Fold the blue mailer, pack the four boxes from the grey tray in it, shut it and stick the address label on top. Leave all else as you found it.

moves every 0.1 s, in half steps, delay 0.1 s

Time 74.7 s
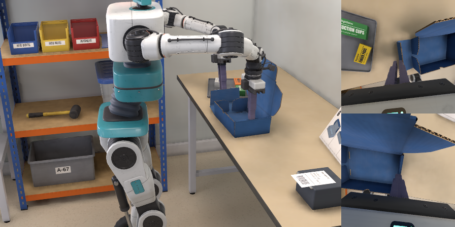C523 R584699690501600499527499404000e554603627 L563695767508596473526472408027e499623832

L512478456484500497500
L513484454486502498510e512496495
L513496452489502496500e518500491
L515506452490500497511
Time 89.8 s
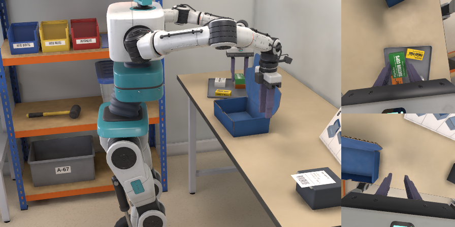C523 R592682661500600500527500404044e545590608 L583697803500600500401500486048e511618826

L456490446499438502500e484494512
L456488446499436502500e489490509
L456486446499436502500
L458486447499436502500
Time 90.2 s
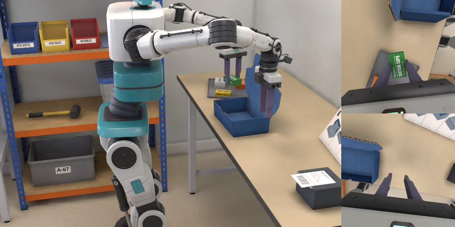C523 R592682661500600500527500404044e545590608 L573695791500600500419500442048e508617828

L460486447497438501500
L463488444497438501500
L471490432499436502500
L482492419499438502500e535502475
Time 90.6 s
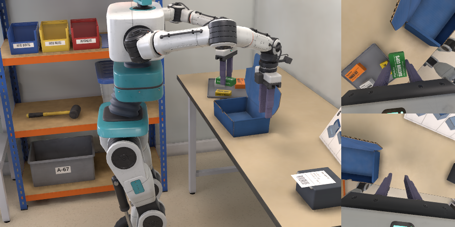C523 R592682661500600500527500404044e545590608 L565692780500600500449500414048e508617828

L501496410500446500500e553500460
L519500405500456500500
L532502405500464500500
L538504407498470499500
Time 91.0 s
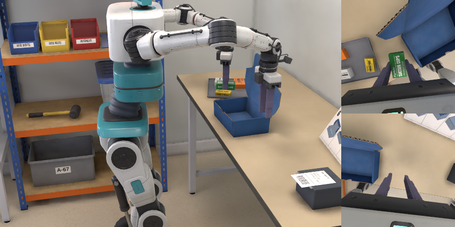C523 R592682661500600500527500404044e545590608 L565691761500600500488500401048e519618819

L538504407498474499500
L540502408498476499500
L542500406499476497500
L542502406499476497500e542500415
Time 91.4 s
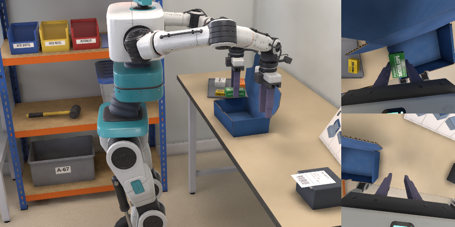C523 R592682661500600500527500404044e545590608 L575692738499600500511500401048e534622797

L536520419499478497500
L528542438499484497500
L515574467500492500500
L505592491
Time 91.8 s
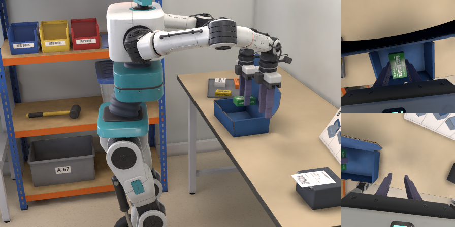C523 R592682661500600500527500404044e545590608 L582699722500600500525500403048e539626782

L499576502499500497500
L499550504
L501532503
L502522501500500500514
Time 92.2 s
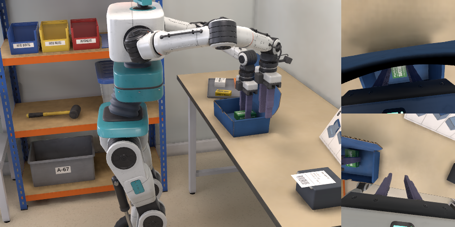C523 R592682662500600500527500404044e545590608 L582713722500600499526499403048e538632781

L500512500500500500509
hold
hold
hold
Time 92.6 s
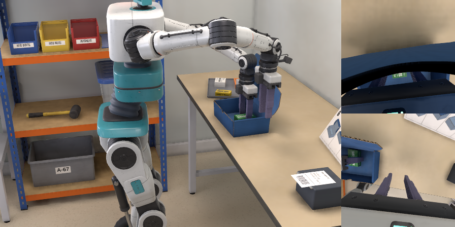C523 R592682661500600500527500404044e545590608 L582716721500600499526499403062e538633781

hold
L500492500
L500454500e508470509
L499414502
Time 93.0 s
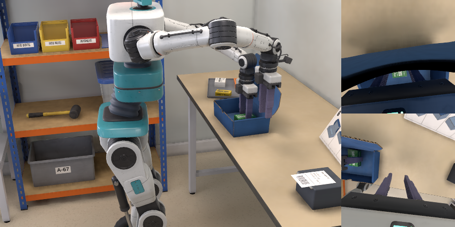C523 R592682661500600500527500404044e545590608 L582711721500600499526499403057e538631782

L495400509500498500504
L490408520499496502508
L475442551501492503500
L461476578502486501515
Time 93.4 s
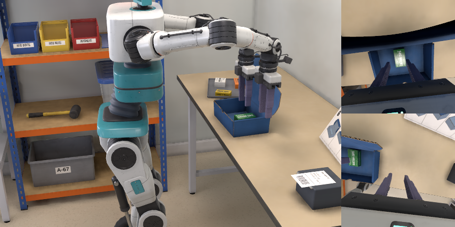C523 R592682661500600500527500404044e545590608 L579693727500600500529499404058e538622790

L455492591500482500500e458492592
L454496592499482502507e450490591
L454500592499484502500e447494582
L454502592501482503506e439496581
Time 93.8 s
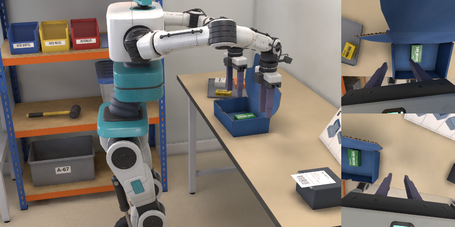C523 R592682661500600500527500404044e545590608 L569691747501600499541499409079e527621810

L455502595501480503500
L460504594501478503503
L470510595499468502500
L484514598499460502500
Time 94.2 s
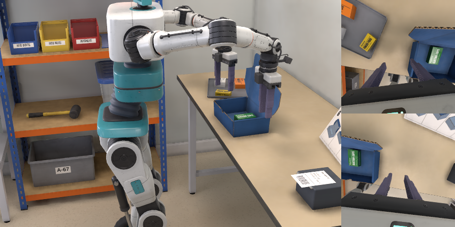C523 R592682661500600500527500404044e545590608 L561692768501600499558499419088e511620825

L498518598501452503500
L510520595502446501500
L518522596502442501500e464496520
L521520593500442500504e475496513
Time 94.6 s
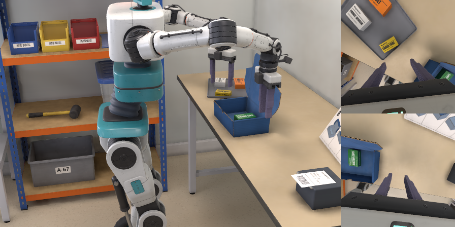C523 R592682661500600500527500404044e545590608 L562696786500600499582499443088e503620831

L518518575500454500500e482498509
L515516553500468500500e492500504
L511508526503482499500
L504502508503494499497
